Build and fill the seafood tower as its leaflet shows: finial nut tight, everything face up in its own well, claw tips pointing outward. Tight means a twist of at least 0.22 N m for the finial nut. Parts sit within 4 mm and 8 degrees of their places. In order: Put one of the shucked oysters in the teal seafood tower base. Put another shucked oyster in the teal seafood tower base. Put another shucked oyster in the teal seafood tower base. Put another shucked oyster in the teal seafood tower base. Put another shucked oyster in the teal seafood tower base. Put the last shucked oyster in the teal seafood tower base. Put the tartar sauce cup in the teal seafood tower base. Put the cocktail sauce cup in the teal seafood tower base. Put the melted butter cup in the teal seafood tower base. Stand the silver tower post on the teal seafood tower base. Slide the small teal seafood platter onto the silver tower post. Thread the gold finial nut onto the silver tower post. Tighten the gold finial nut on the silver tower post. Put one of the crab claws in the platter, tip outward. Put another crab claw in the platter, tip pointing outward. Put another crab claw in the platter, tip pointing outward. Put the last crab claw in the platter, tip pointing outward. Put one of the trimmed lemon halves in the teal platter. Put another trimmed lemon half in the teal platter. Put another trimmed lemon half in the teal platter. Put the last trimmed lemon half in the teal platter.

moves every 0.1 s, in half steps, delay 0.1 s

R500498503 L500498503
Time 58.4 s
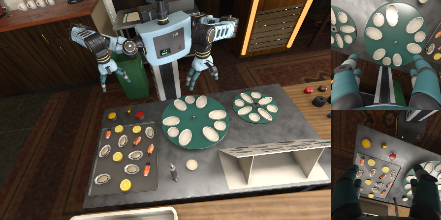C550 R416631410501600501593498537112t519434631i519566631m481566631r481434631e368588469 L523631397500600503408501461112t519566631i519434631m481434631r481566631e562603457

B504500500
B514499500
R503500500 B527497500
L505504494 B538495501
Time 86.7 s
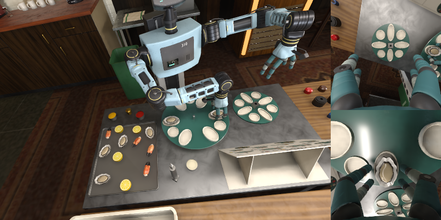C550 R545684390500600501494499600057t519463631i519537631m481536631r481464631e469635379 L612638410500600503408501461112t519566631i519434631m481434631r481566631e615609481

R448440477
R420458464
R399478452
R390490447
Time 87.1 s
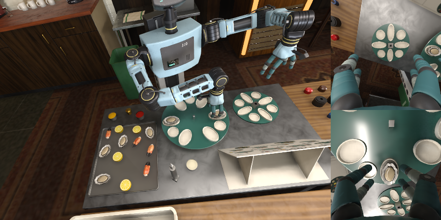C550 R537675386500600501494499600057t519463631i519537631m481536631r481464631e463632375 L612638410500600503408501461112t519566631i519434631m481434631r481566631e615609481

R387498448
R386500449
R387500448
R388500446
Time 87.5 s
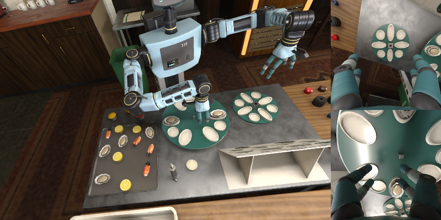C550 R518675377501600501494499600057t519463631i519537631m481536631r481464631e445632371 L612638410500600503408501461112t519566631i519434631m481434631r481566631e615609482

R388500446
R388500446
R388500446
R387500445
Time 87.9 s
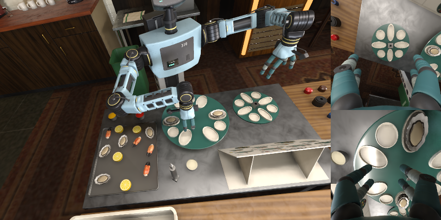C550 R500675368500600501494499600057t519463631i519537631m481536631r481464631e426631372 L612638410500600503408501461112t519566631i519434631m481434631r481566631e615609482

R388500446
R387500448
R386500449499498502500
R384500448
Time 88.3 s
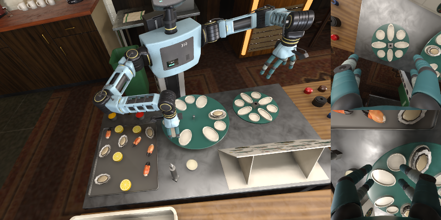C550 R482675358500600502494498600057t519463631i519537631m481536631r481464631e410630377 L612638410500600503408501461112t519566631i519434631m481434631r481566631e615609482

R386500449
R387498448
R389498449
R390498447
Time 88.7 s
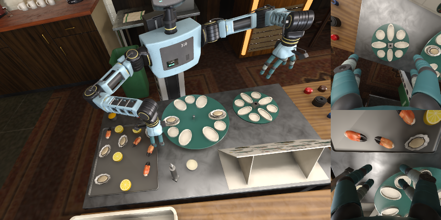C550 R463675349500600502493498600057t519463631i519537631m481536631r481464631e397627385 L612638410500600503408501461112t519566631i519434631m481434631r481566631e615609481

R391500446
R392500444
R393500447
R392500449
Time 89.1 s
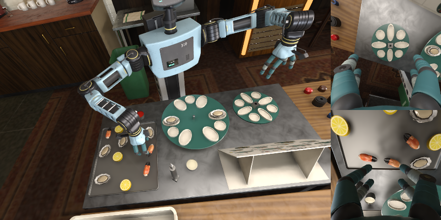C550 R444675340500600502493498600057t519463631i519537631m481536631r481464631e390625391 L612638410500600503408501461112t519566631i519434631m481434631r481566631e615609481

R390500450
R389500449
R389500449
R388500446499498502500
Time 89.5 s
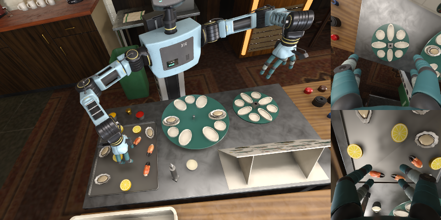C550 R426675331500600502493498600057t519463631i519537631m481536631r481464631e386624395 L612638410500600503408501461112t519566631i519434631m481434631r481566631e615609481

R390498447
R393498447
R394498448
R395502451
